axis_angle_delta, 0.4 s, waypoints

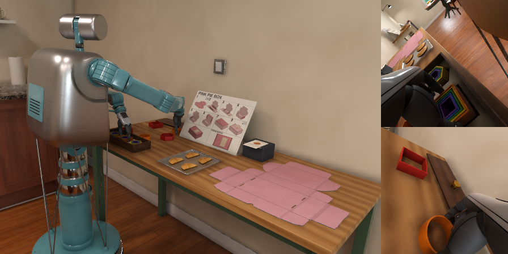R 635 -82 23, 0 0 -100, 76 65 0, 56, tips 15 -1 125, 15 95 125, 7 44 74. L 283 -42 34, 0 0 -100, 0 100 0, 37, tips 16 -12 124, 15 -83 125, 6 -45 62. Base. Camera -602 -1400 562, 69 67 -28, 71 -71 4

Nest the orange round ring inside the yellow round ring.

right position: 0.0 0.0 0.0; gripper: 5.3; thumb: 0.0 0.3 0.0; index: 0.0 -0.4 0.0; middle: 0.0 0.0 0.0
left position: 0.0 0.0 -0.2; gripper: 2.3; thumb: 0.2 -1.1 -0.1; index: 0.0 1.1 0.0; middle: 0.0 0.0 0.1
base: 0.0 0.0 0.0
